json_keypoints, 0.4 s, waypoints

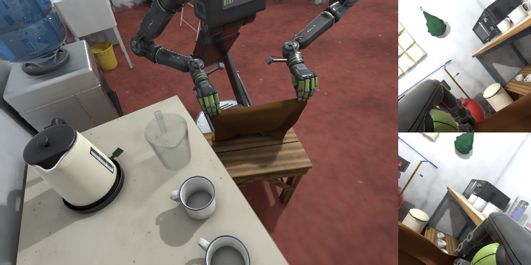R 346 -257 781, 61 -4 -79, 77 -20 61, 0, tips 16 35 123, 21 47 125, 4 44 124, -13 47 121, -27 49 110. L 462 65 783, 55 -18 -81, -77 27 -58, 0, tips 15 -38 125, 22 -49 125, 7 -49 126, -12 -47 122, -28 -49 110. Camera 898 -523 1375, -62 20 -76, 43 90 -12
{"right": {"points": [272.3, -252.0, 875.2, 338.4, -254.7, 774.6, 353.7, -258.6, 786.8], "thumb": [15.8, 35.4, 122.9], "index": [21.4, 47.2, 124.7], "middle": [3.7, 44.0, 123.5], "ring": [-12.6, 46.8, 121.3], "little": [-27.2, 49.2, 109.5]}, "left": {"points": [395.6, 87.5, 880.5, 454.0, 68.1, 777.0, 469.4, 62.7, 788.6], "thumb": [15.0, -38.2, 125.0], "index": [21.7, -49.4, 125.4], "middle": [6.6, -49.0, 125.5], "ring": [-12.5, -46.9, 121.9], "little": [-27.6, -48.9, 109.6]}}

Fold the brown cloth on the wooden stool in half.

{"right": {"points": [360.4, -261.7, 843.0, 404.5, -277.5, 732.1, 421.6, -282.3, 741.4], "thumb": [19.7, 68.4, 106.4], "index": [18.3, 27.3, 114.5], "middle": [4.8, 36.7, 119.6], "ring": [-12.6, 47.1, 121.2]}, "left": {"points": [478.4, 58.4, 846.5, 522.1, 44.1, 735.2, 538.9, 38.2, 744.3], "thumb": [20.4, -77.7, 102.4], "index": [17.9, -26.9, 113.9], "middle": [4.8, -38.0, 119.3], "ring": [-12.5, -47.6, 121.9], "little": [-27.5, -48.9, 109.6]}}
